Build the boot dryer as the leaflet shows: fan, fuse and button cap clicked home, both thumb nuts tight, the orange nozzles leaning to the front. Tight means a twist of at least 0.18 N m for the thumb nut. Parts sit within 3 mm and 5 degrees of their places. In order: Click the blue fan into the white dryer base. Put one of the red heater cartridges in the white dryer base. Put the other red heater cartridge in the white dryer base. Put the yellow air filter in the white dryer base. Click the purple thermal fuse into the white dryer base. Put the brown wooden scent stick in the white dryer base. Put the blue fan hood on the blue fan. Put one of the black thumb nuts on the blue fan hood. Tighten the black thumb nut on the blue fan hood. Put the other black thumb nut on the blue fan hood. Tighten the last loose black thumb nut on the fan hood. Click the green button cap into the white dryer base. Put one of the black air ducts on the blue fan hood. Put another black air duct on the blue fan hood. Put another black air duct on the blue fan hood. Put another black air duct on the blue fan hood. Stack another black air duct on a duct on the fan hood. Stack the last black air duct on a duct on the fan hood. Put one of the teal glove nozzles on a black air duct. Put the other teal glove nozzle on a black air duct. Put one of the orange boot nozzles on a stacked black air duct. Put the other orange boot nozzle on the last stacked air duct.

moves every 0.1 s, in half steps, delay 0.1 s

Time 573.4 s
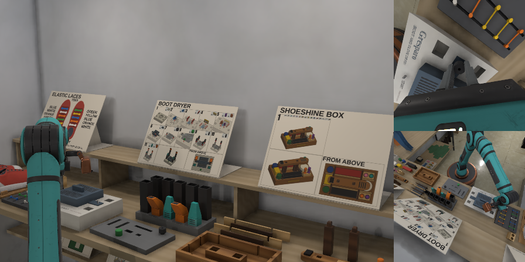C512 R355660694500600500481500598024

hold
R503496497500510500500
hold
hold
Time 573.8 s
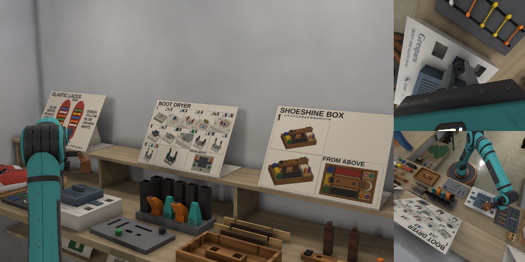C512 R355660694500600500487500599024

R503496497500502500514
R503496497500502500512
hold
hold
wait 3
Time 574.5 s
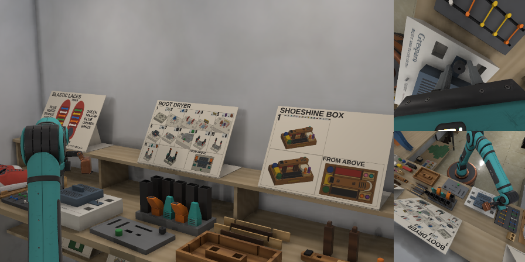C512 R356660694500600500487500599036

hold
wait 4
R501490498
R501478498
R501456498
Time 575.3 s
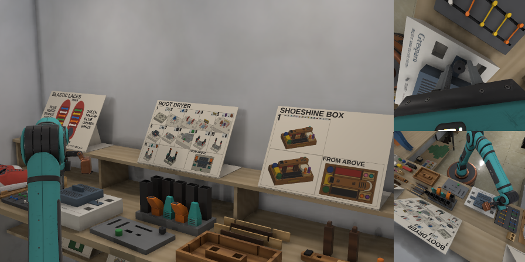C512 R356660694500600500487500599036

R502438496500500500504
R509426491500494500500
R518424484500488500500
R531444477500476500500
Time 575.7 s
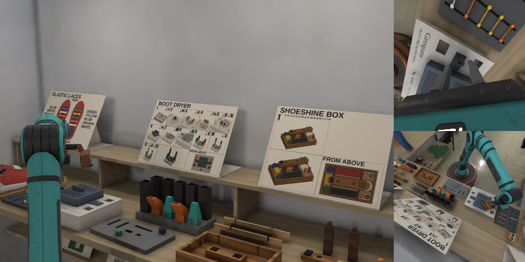C512 R357648693500600500484500599040

R539466472500466500500
R546486468500458500500
R548492467500456500500
R549496465500454500500
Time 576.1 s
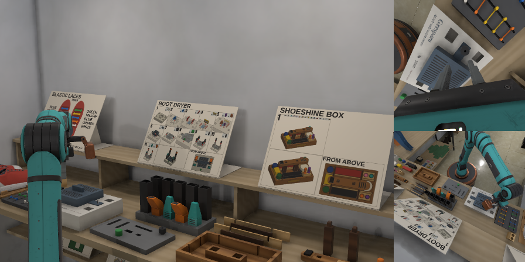C512 R363644689500600500465500594040

R549496465500454500500
R550498464500456500500
R550498464501456498500
R550496464501456498500
